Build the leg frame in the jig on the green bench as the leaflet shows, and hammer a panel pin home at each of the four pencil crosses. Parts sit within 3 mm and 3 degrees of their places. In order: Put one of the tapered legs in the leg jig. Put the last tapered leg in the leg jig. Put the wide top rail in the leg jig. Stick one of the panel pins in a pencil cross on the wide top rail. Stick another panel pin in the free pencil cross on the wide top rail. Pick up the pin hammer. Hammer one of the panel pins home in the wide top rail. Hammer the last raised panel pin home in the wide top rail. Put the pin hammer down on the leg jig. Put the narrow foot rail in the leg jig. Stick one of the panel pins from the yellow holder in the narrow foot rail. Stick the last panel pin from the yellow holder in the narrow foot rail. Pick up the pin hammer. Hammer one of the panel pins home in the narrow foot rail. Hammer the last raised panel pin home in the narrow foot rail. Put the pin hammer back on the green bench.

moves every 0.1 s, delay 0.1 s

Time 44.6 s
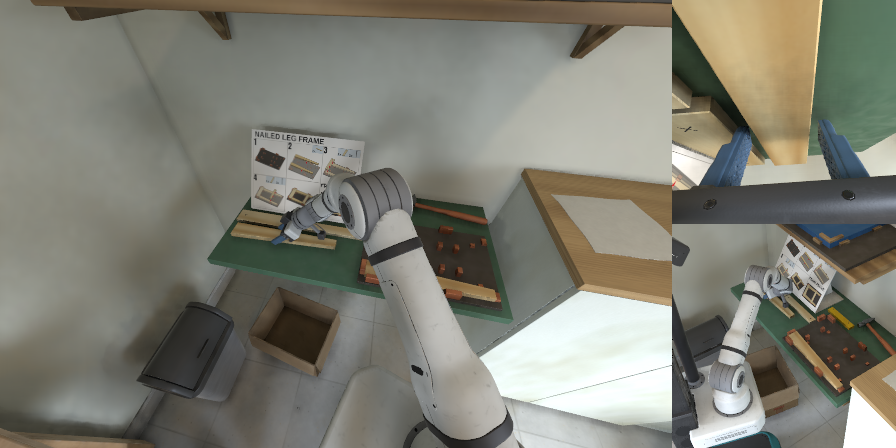C547 R448671392430570514480500402058e517566319 E529547

R500500500500499500460
R500500500500499500460
R500500500500500500460
R500500500500500500460
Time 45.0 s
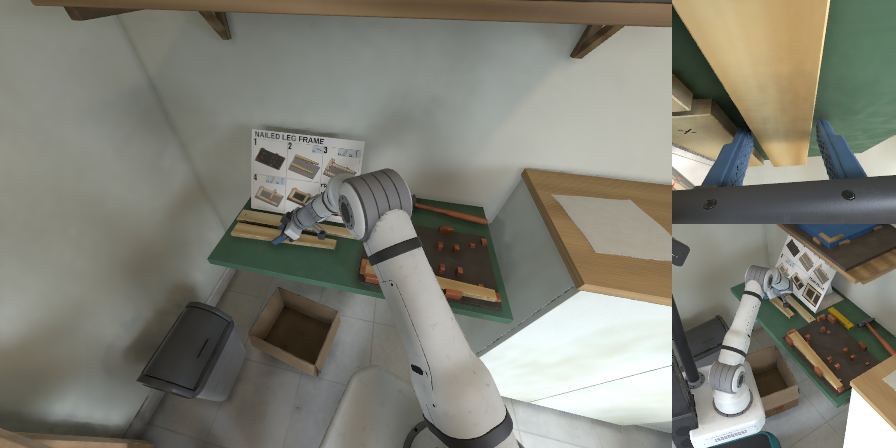C547 R448671392430570514480500402051e517567320 E529547

R500499499501500500460
R500499500501500500490
R500499500500500500490
R500500500500500500490
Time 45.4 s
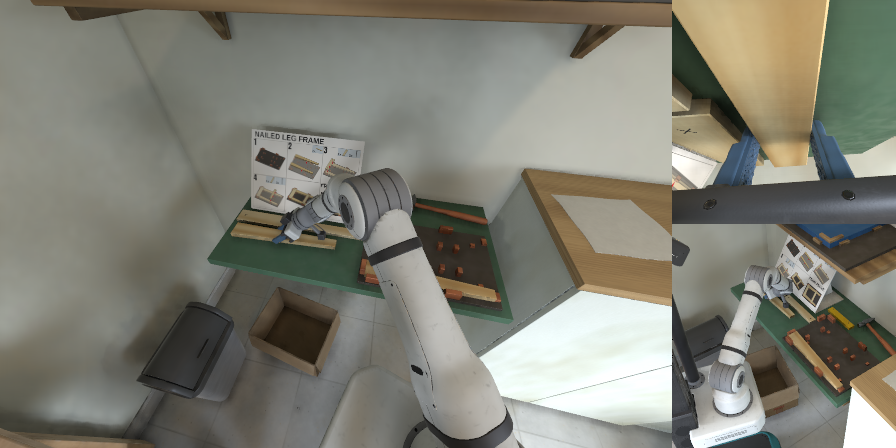C547 R448671392430570514480500402043e517566319 E529547

hold
hold
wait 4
R500491500
R501482500
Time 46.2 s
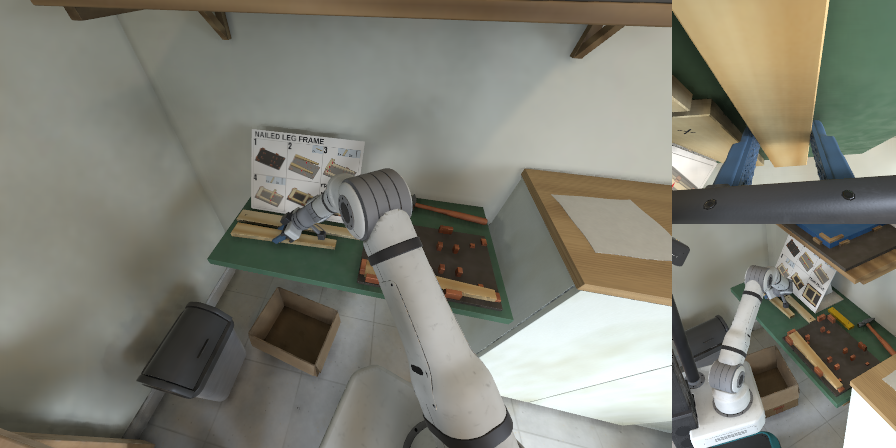C547 R448671391430570514480501402043e517566319 E529547

R506470500
R514464500
R529466500
R542474500
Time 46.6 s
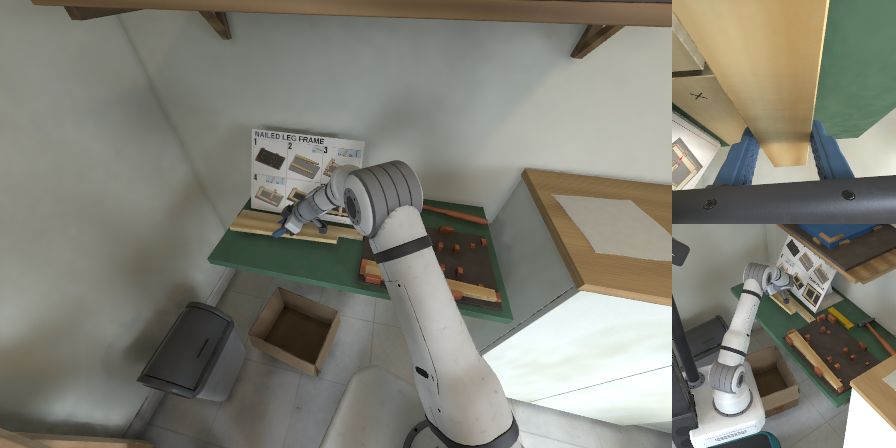C547 R451661391430570515480501402043e520560316 E529547

R550484500
R551491500
R552496500
R553498500
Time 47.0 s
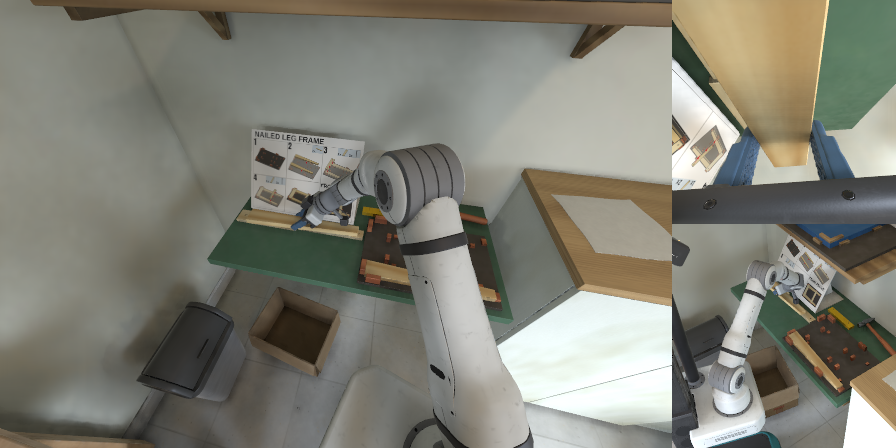C547 R469654391430570515480501402043e531552314 E529547

R553498500
R552498499
R552498500
R554498501
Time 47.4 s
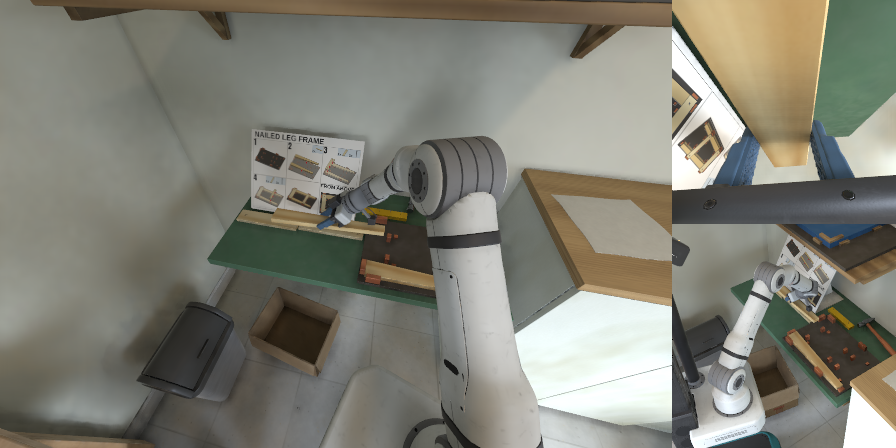C547 R493653391430570515480501402043e545548313 E529547

R554498501
R554498501
R553498500
R553499501
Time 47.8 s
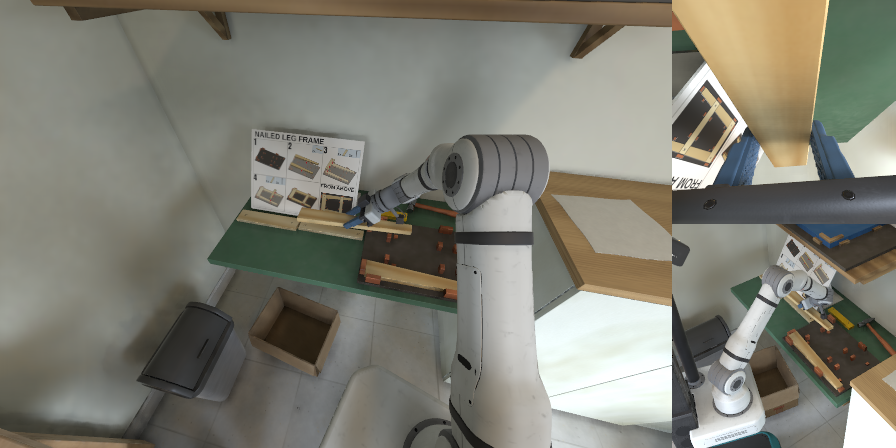C547 R513652392430570515480501402043e553548313 E529547

R553499500
R554499500
R554498499
R553499499
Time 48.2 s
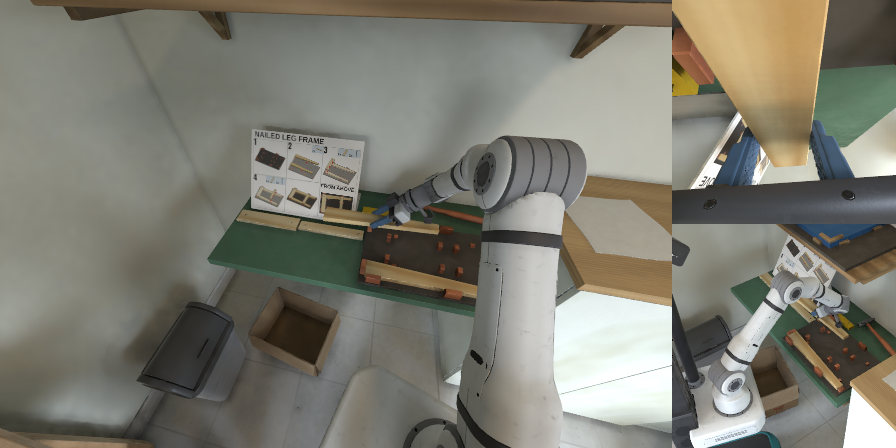C547 R535652392430570514480501402043e565549313 E529547

R553499500
R553499501
R553499500499499500500
R550501499
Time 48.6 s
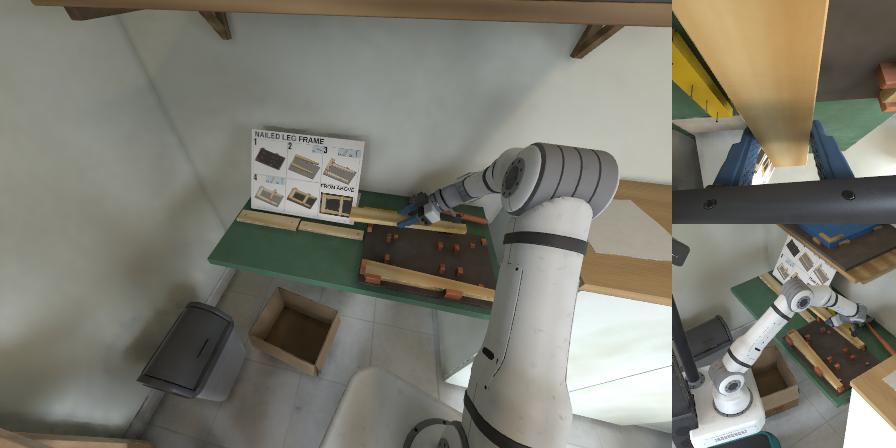C547 R557651392430570514480501402043e576552313 E529547

R543508500500500500500
R533515500
R518519500
R506518500
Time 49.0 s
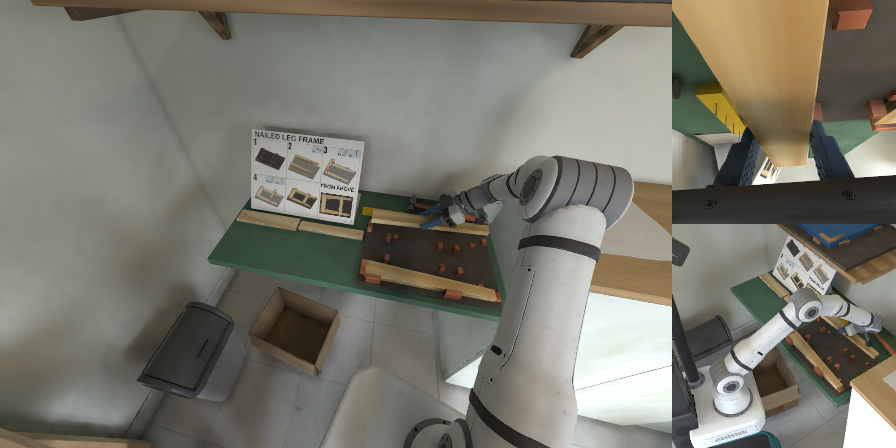C547 R575654392430570514481500402043e586558314 E529547

R500510500
hold
R500499500
hold
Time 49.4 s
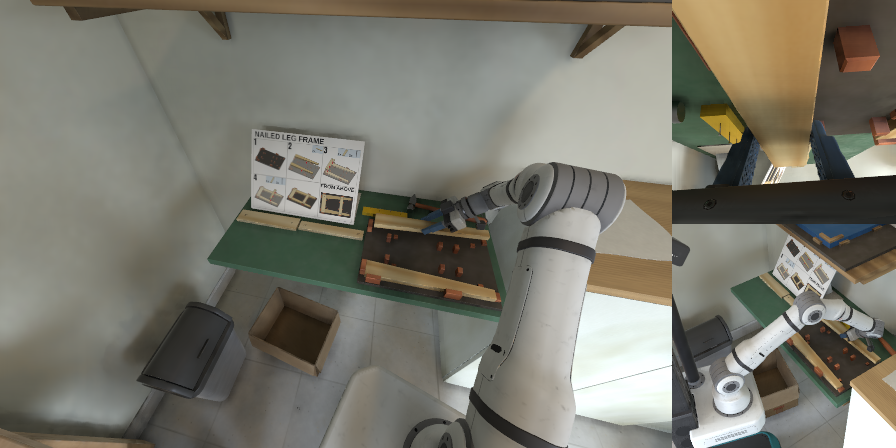C547 R576659392430570514481500402043e587561315 E529547

R500501500
R500505499
R499509499
R499511501
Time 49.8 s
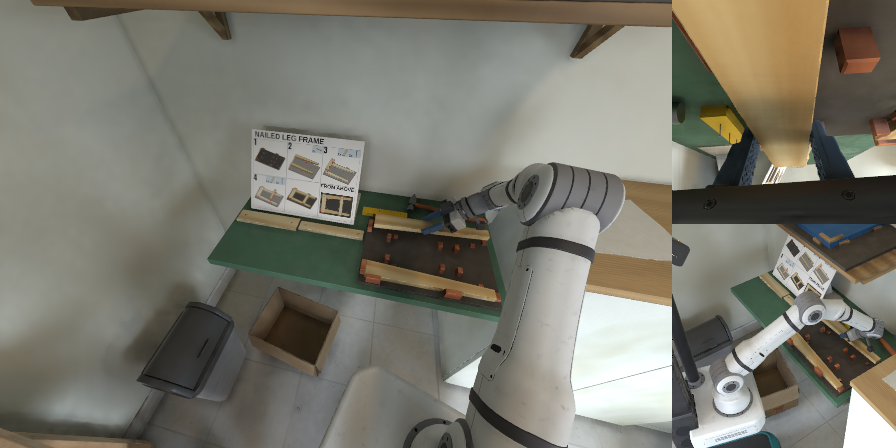C547 R576661391430570514481500402043e587562316 E529547

R499509503
R498507503
R498506503
R498505502
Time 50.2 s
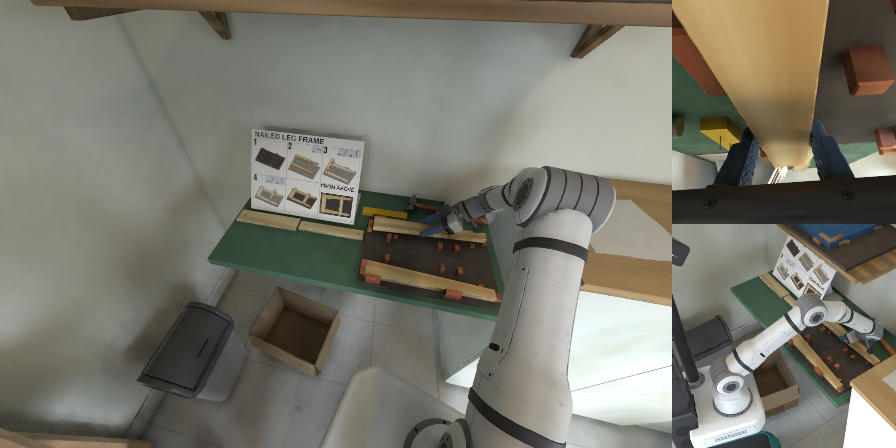C547 R576664392430570514481500402043e587564317 E529547

R500506501
R500507500
R500507500
R500505500
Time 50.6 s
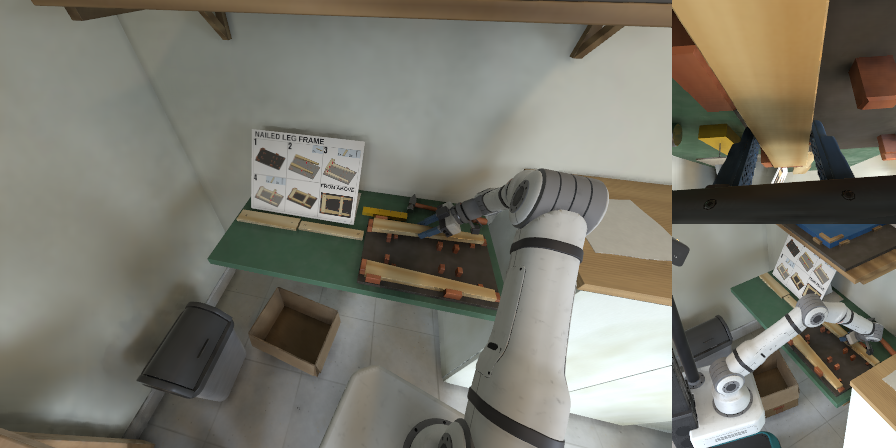C547 R575667393430570514481500402043e588566319 E529547

R500504500
hold
hold
hold
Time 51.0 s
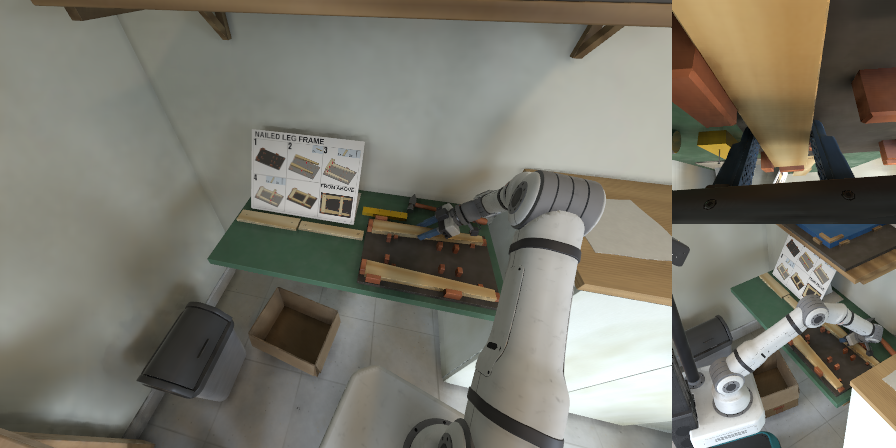C547 R575668393430570514481500402043e588567319 E529547

R500501500500500499516
hold
hold
hold
hold
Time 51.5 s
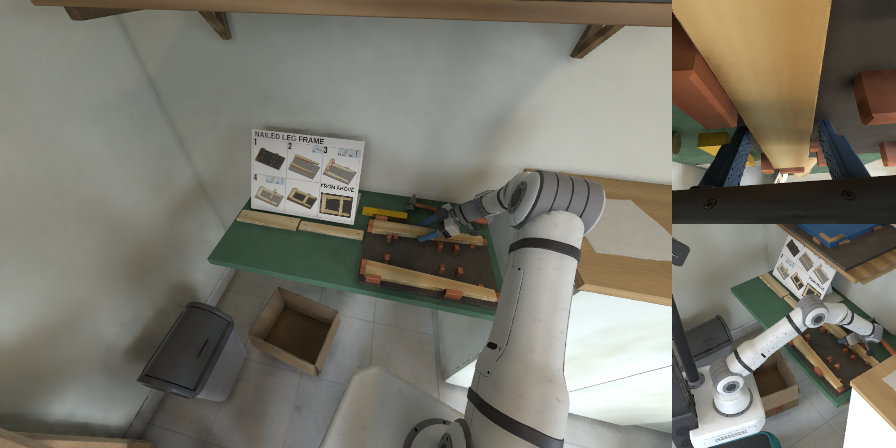C547 R576669393430570514481500402059e588567319 E529547

hold
R500493499
R500483499
R494472498500500500513
R484466497
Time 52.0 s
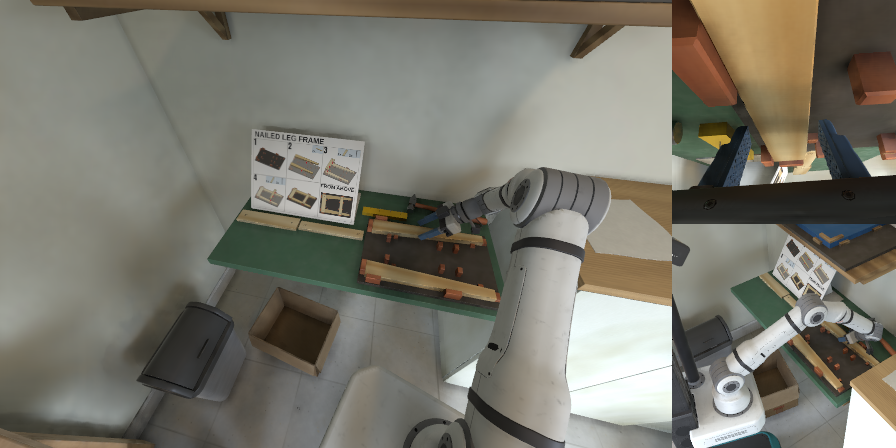C547 R575665393430570514481500402059e587565318 E529547

R469467496
R456474495
R448481494500501500500
R445486494
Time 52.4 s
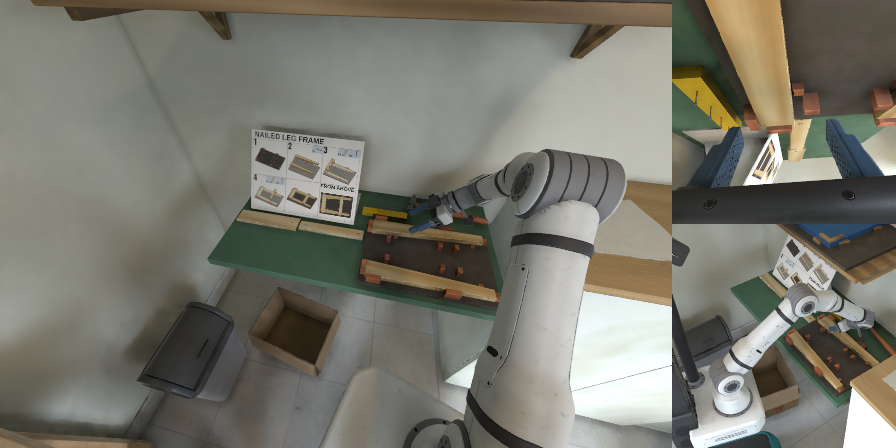C547 R562653391430571514481500402072e580555314 E529547

R444490494
R443493495
R442495496
R442495496500500501500
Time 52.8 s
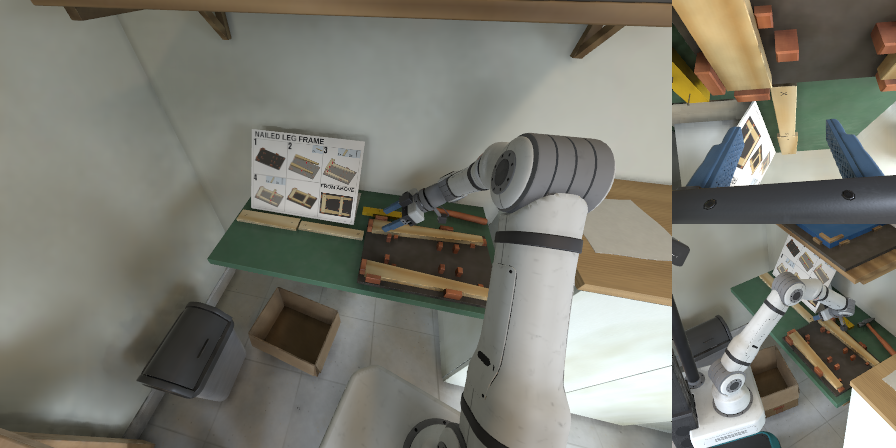C547 R538649389431571514480500402072e567547310 E529547

R443495494500501501500
R443496493
R443495492
R443495493
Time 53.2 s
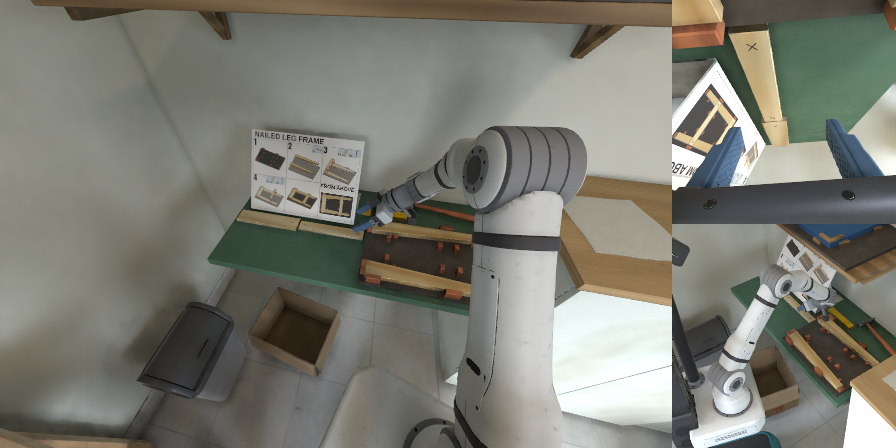C547 R512647386430570515479500402072e553543308 E529547

R445494494
R445495495
R444496498500501500500
R444497503
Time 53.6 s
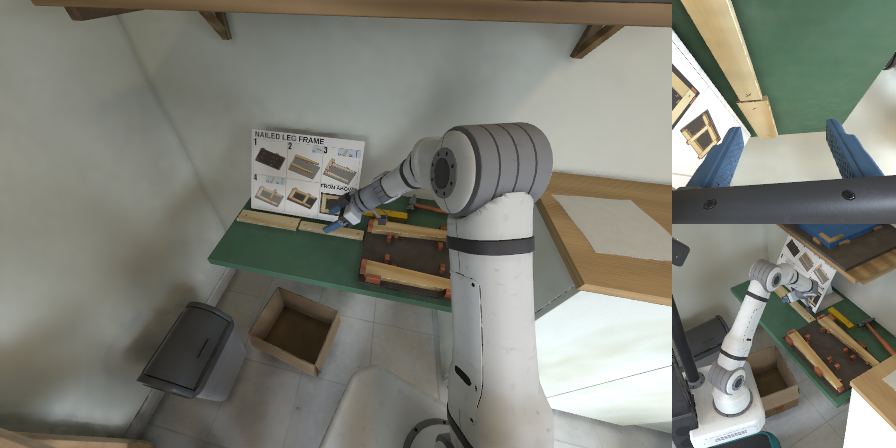C547 R492645384430570515479500402072e544541306 E529547

R445498509
R447501515
R448503522
R450505529
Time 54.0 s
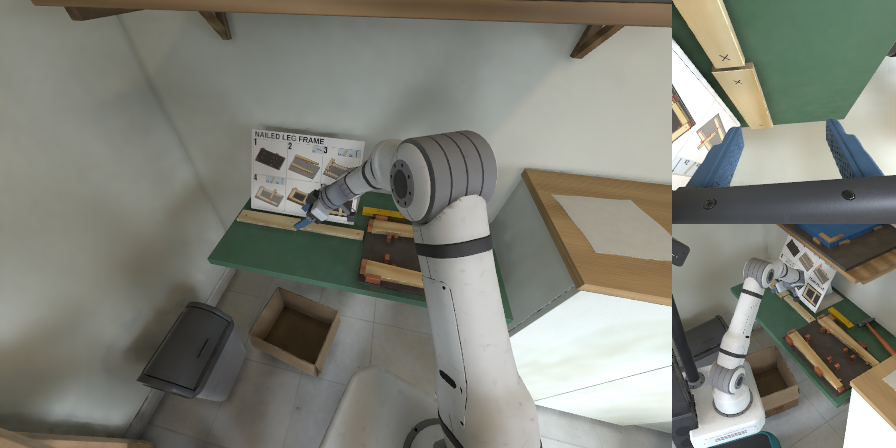C547 R466645390431571515478500402072e530547309 E529547

R452505533501501501500
R453505535
R453504534
R455505534
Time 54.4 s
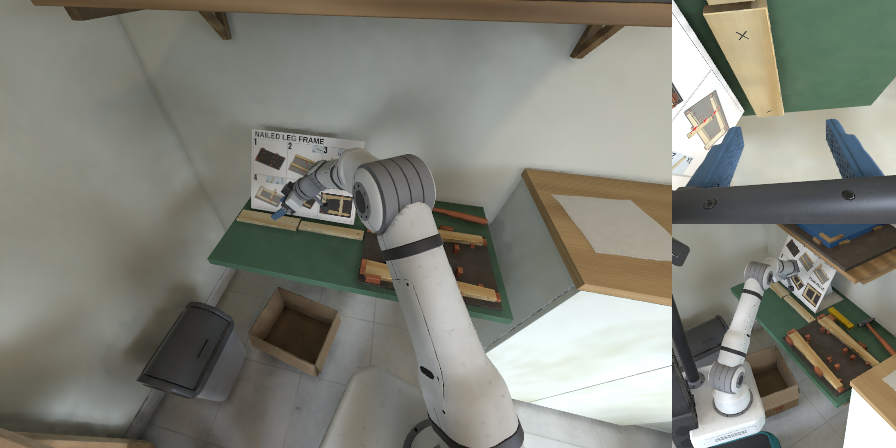C547 R449647402431570516478500403072e522558316 E529547

R462504529
R472504522
R483502513
R493501506
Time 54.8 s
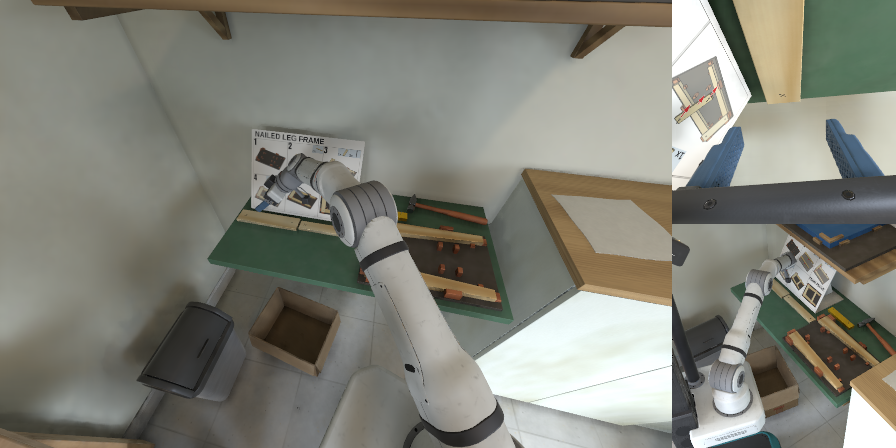C547 R434649413431570516478500403072e513577323 E529547

hold
hold
hold
hold
hold
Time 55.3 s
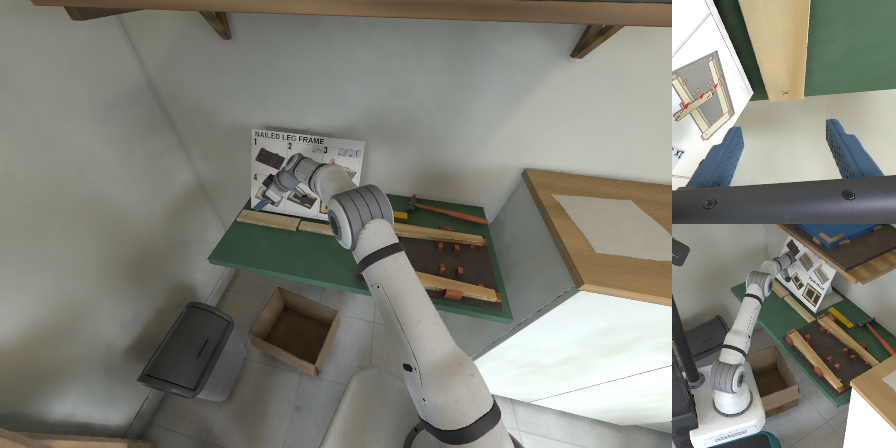C547 R434649413430570517478501403072e513577323 E529547

hold
R500499500
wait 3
R502510500500500500495
R503520499
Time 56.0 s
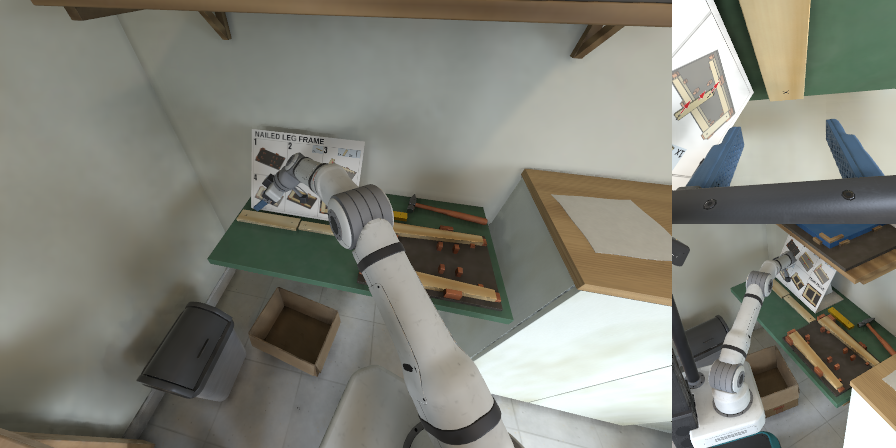C547 R434649413430570517478501403072e513577323 E529547

R503531498
R502533498
R502533499
R502530500
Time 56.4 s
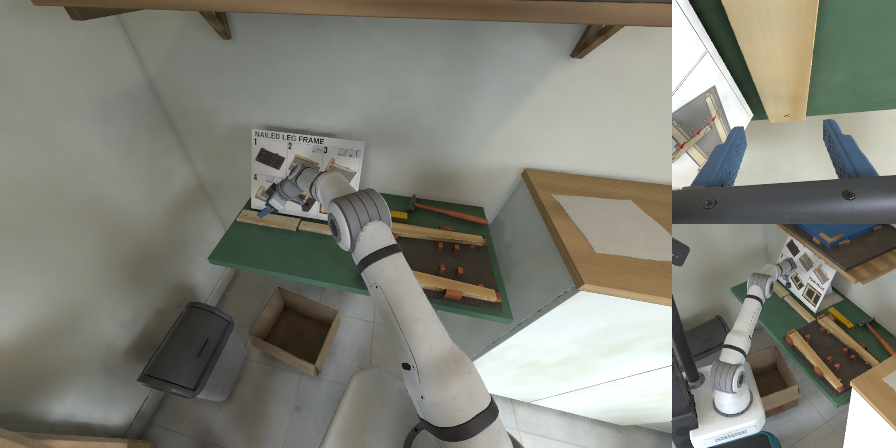C547 R435660413430570516478501403067e512581325 E529547

R502523500
R501517500
R501510500
R500507500
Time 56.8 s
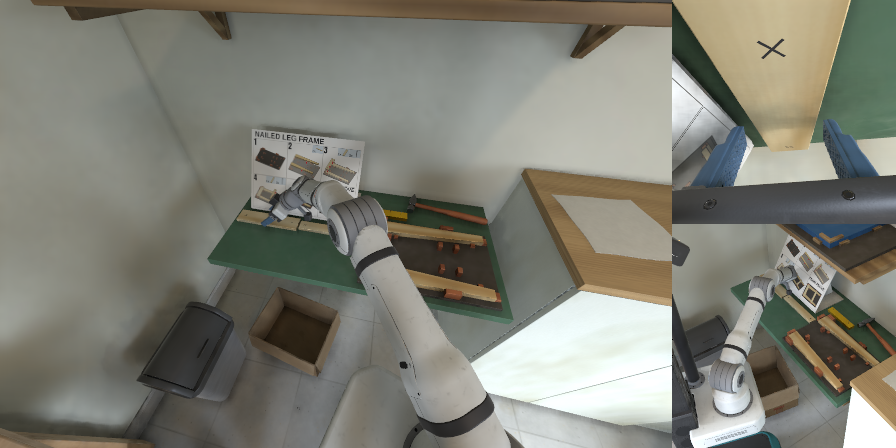C547 R436670413430570516478501403067e512587327 E529547

hold
R500501499
R500500500500500500460
R500500500500500500460
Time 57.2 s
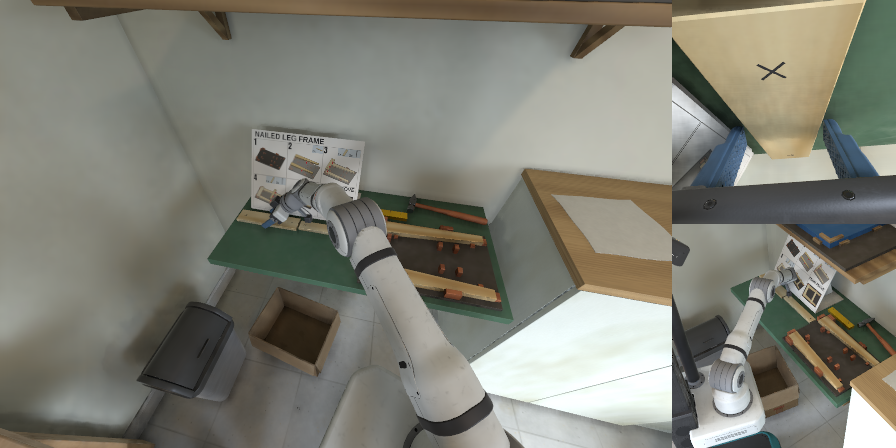C547 R436672413430570516478501403067e512588327 E529547

R500500500500500500460
R500500499500500500460
R500500500500500500460
R500500500500500500490
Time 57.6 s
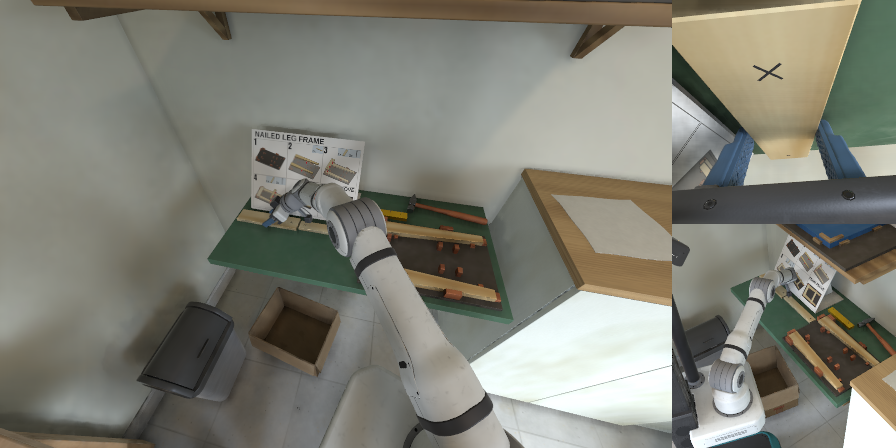C547 R436672413430570516477500403054e512588327 E529547

R500500500500500500490
R500500500500500500490
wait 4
R500493500
R500484500
R501473499
R504467497
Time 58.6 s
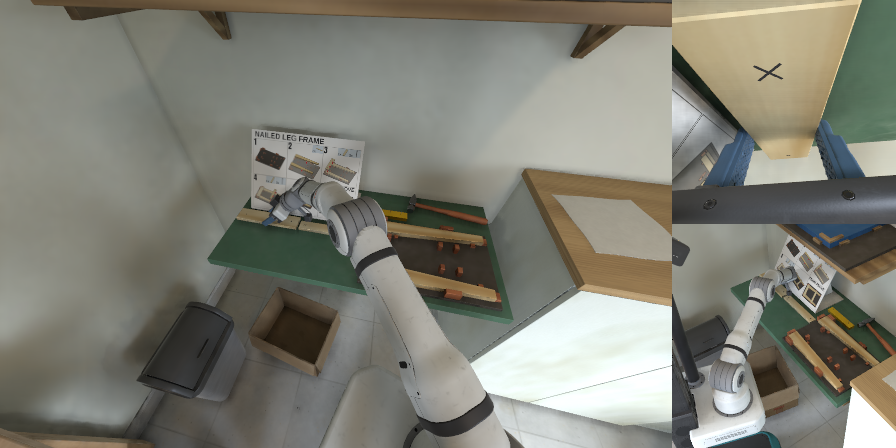C547 R436669413430570516478500403054e512586326 E529547

R514464490
R525465482500499500500
R535473475500496500500
R539483471499493499500
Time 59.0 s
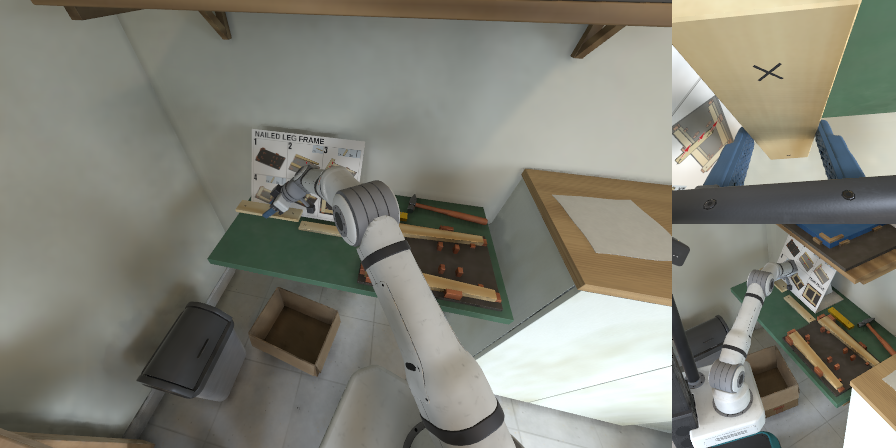C547 R443654408430570516478501402054e518568321 E529547

R539491470499487499500
R538494471499482500500
R535498473499480500500
R532500475499480500500
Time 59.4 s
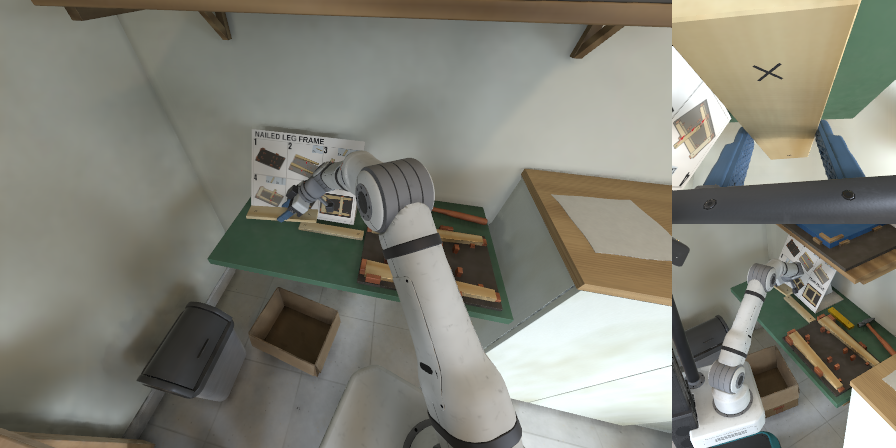C547 R458650396429570502497500400054e527560319 E529547

R529500475500479500500
R529498477500479500500
R530498478500479500500
R532499480499479500500
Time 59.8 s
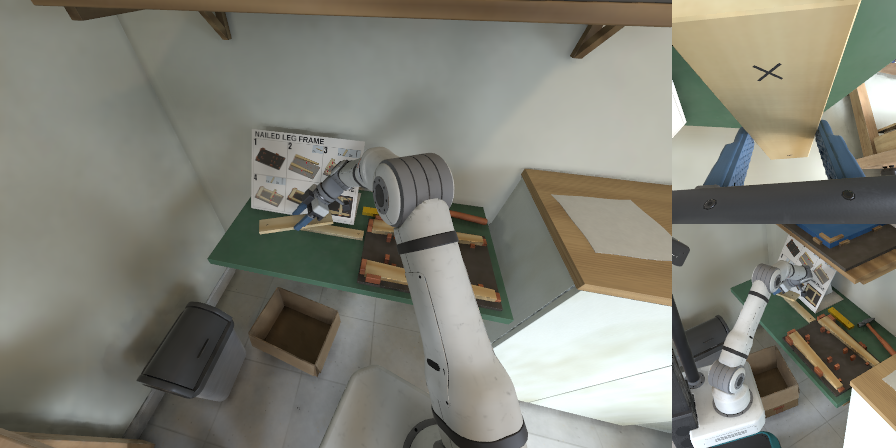C547 R469650387430570485522501402054e531559319 E529547

R533499481499479500500
R534499484500479500500
R535499487500479500500
R536499490500479500500
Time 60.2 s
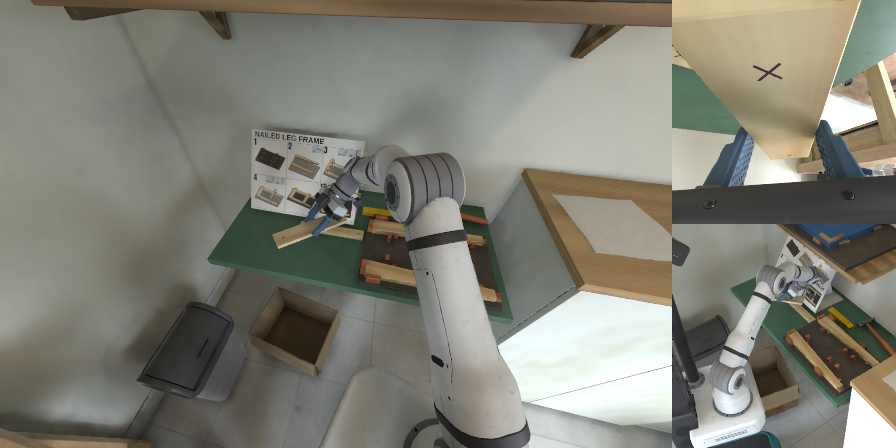C547 R482649379437570466549501413054e535560321 E529547

R537500494499479500500
R537500495499480500500
R537500497500480499500
R537500497500479499500
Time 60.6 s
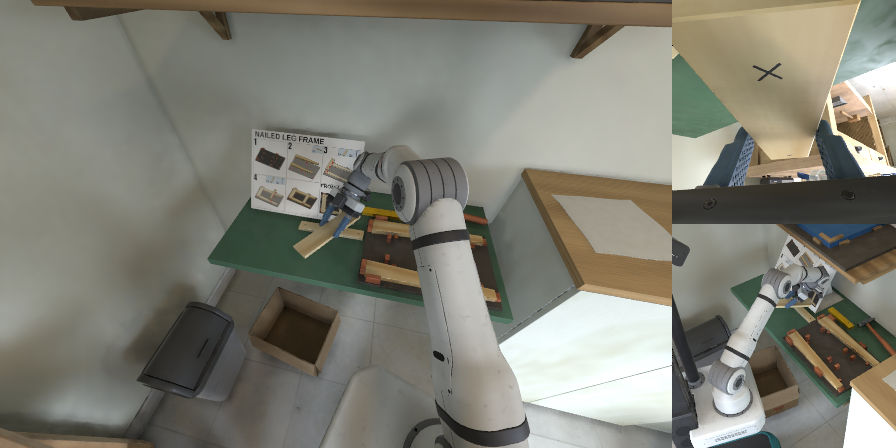C547 R499649375451570447574500432054e540565325 E529547

R538500498500479500500
R539500499499479500500
R541500499500480500500
R543501499500480500500
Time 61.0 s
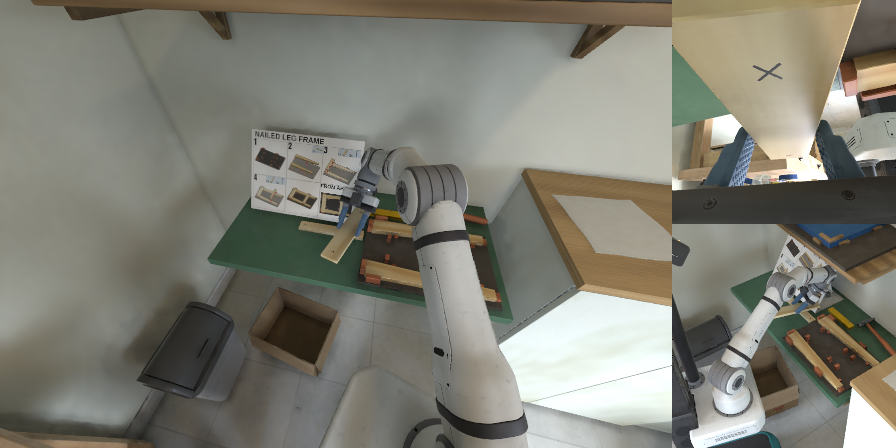C547 R515649374469570436590500457054e543570328 E529547

R549504499500483500500
R550507500500487499500
R538513499
R522518499
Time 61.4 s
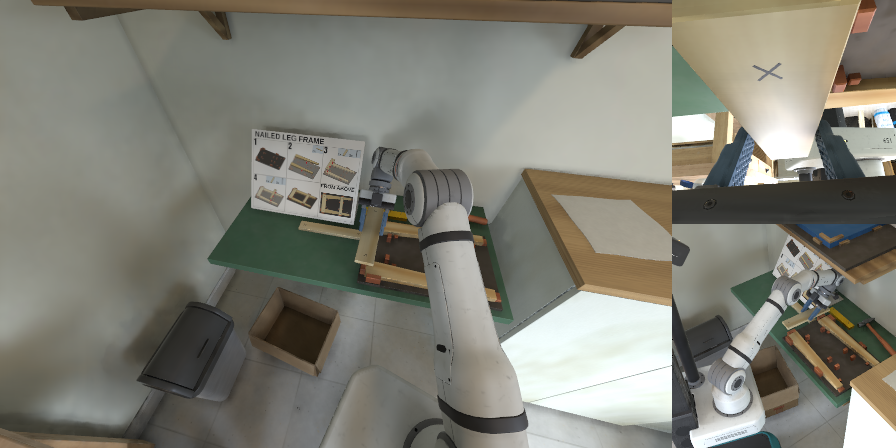C547 R534651374483570431597500477054e548573330 E529547

R509520499500499500500
R503517500
R500510500
hold
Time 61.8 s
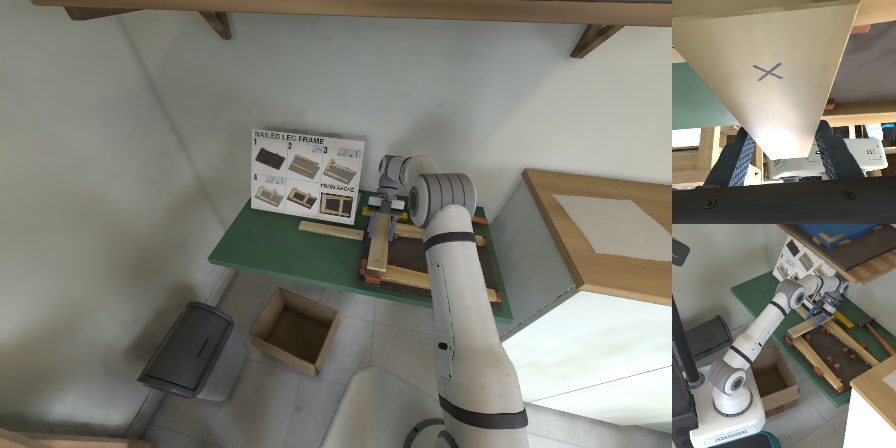C547 R538657373484570430598500478054e549575331 E529547

R500500500
hold
R499500500
R497503498499500505500
R495506497499500509500
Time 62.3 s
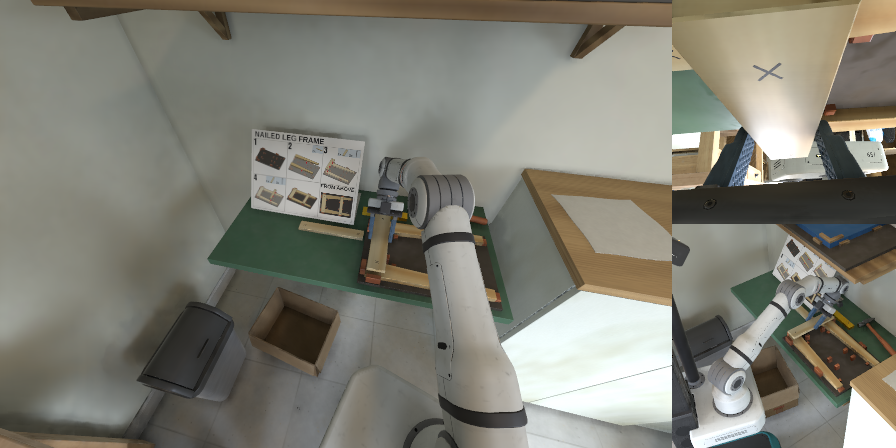C547 R538659373483569430598502478054e550576331 E529547

R496508497499501509500
R498506499500501507500
R501504502
R502502505501500501500
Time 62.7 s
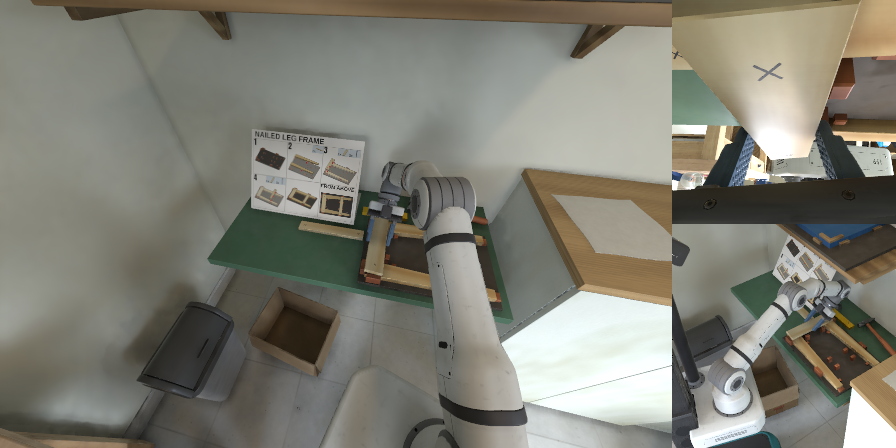C547 R537662373475567430597512477054e551578332 E529547

R501502505502500500500
R501501501504500499500
R502501500
R504500500
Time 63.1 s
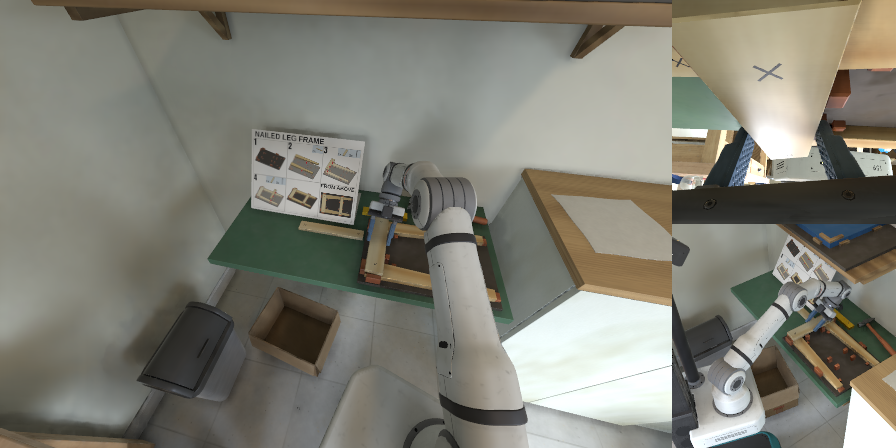C547 R537662374476569432597512478054e552577332 E529547

R504501499500500498500
R502501499500500497500
R501502499499500494500
R500503499498500492500
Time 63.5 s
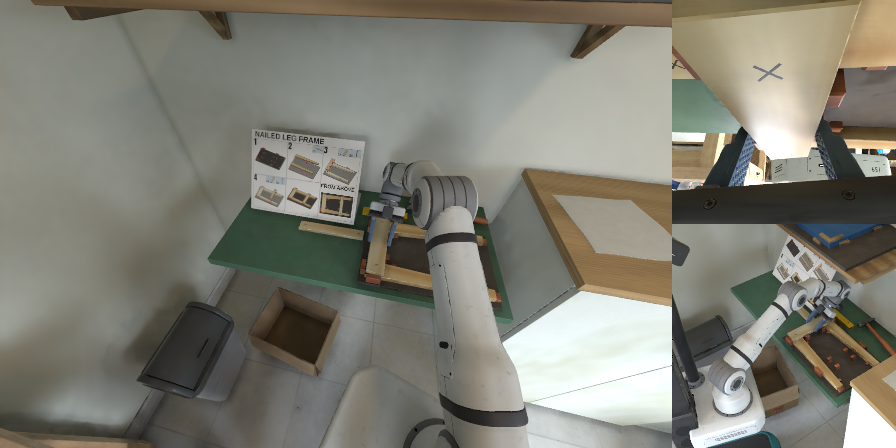C547 R538663374477570432597510478054e552577332 E529547

R499503498498500492500
R499503498499500495500
R499502499
R499502499500500499500
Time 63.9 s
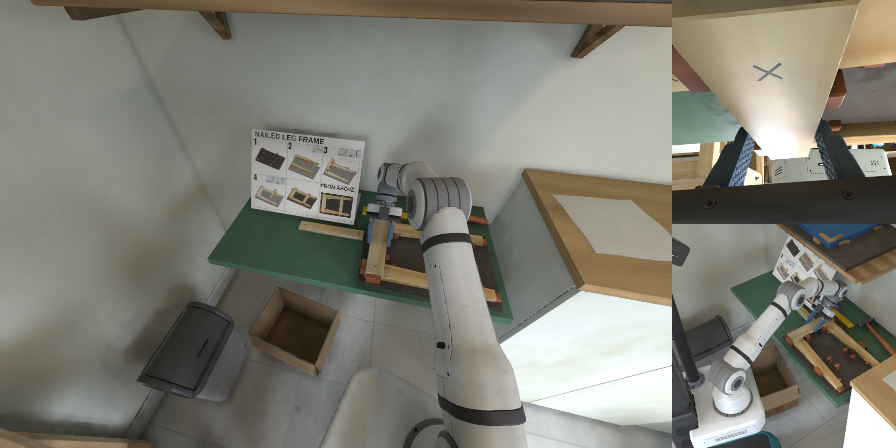C547 R537664373484570431597501478054e549578332 E529547

hold
hold
hold
R499500500500500500516
hold
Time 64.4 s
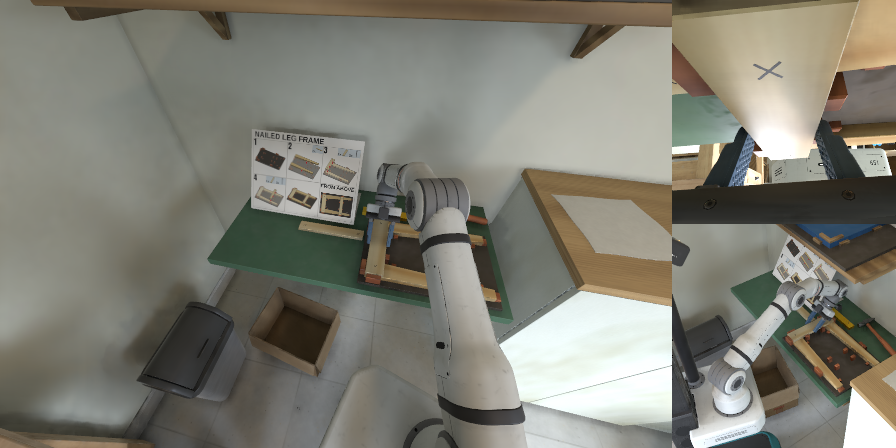C547 R537664373484570430598500478054e549579332 E529547

hold
hold
hold
hold
R500500499
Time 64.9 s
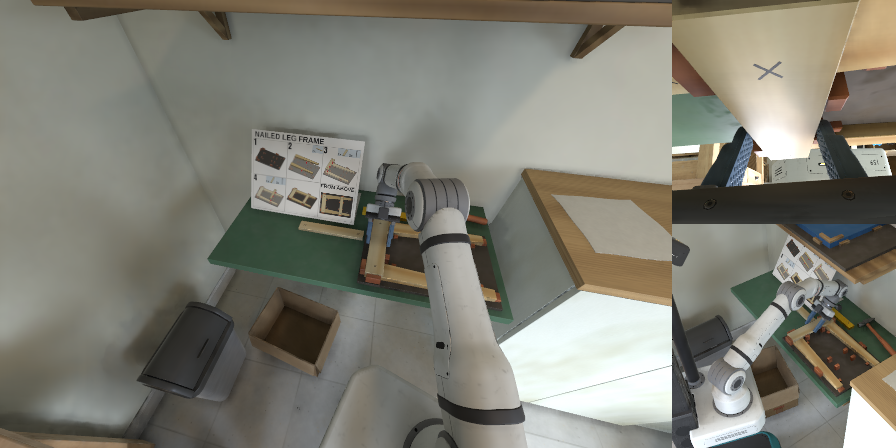C547 R537664373484570431598500478061e549579332 E529547

hold
R500495500
R500486500
R501478505502500499460
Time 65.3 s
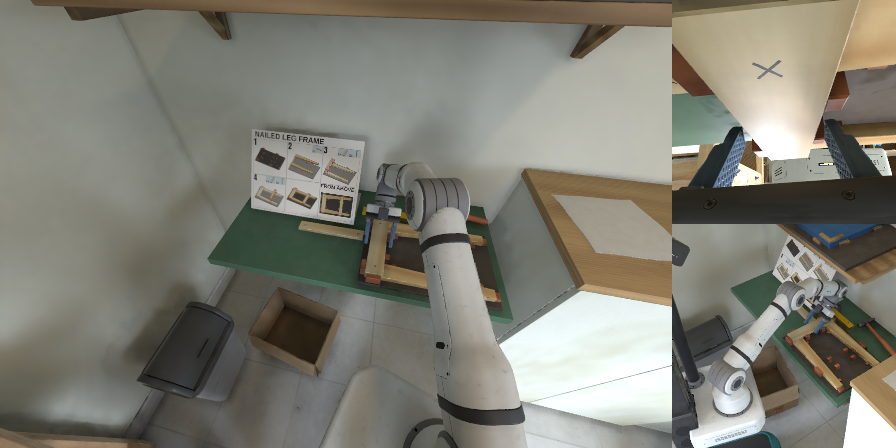C547 R537664373484570431598500478070e549579332 E529547

R503474514505500499460
R504477522510500498460
R505485524515500497460
R504492524518500496465
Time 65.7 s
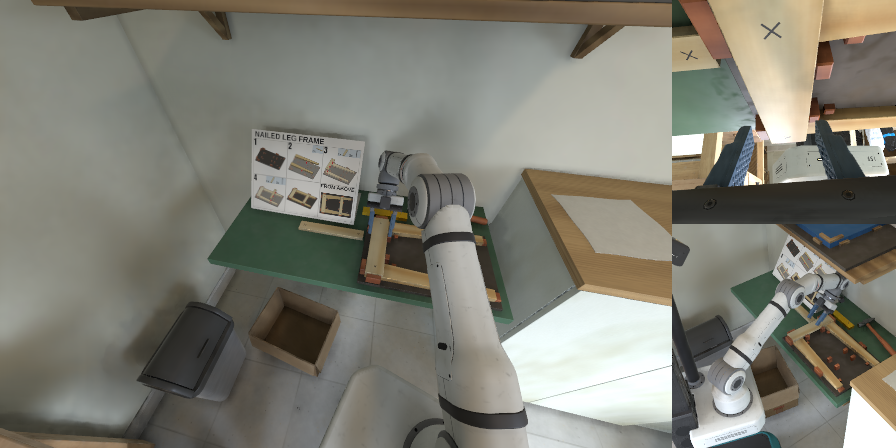C547 R538655378485575436597500478049e549574330 E529547

R504496524518500496500
R504498525519500496500
R504498525519500496500
R504498524519500495500
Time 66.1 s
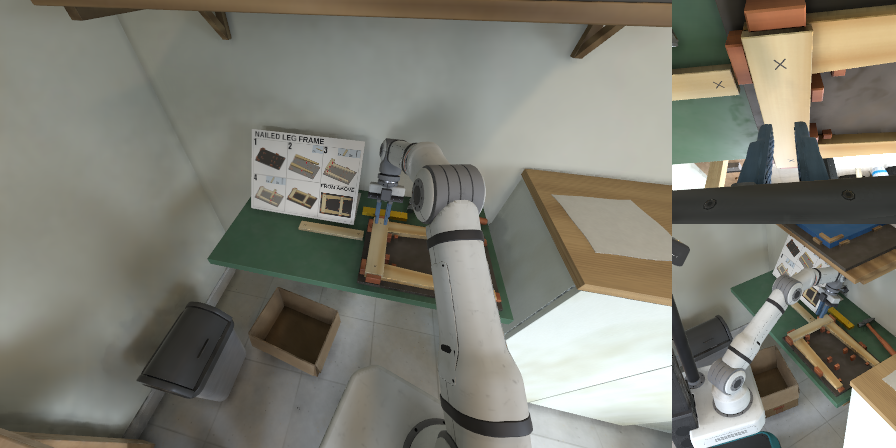C547 R540653389490590457597500478014e549567327 E529547

R504500525519500495500
R504500525519500496500
R504499525519500496500
R505499528519500496500
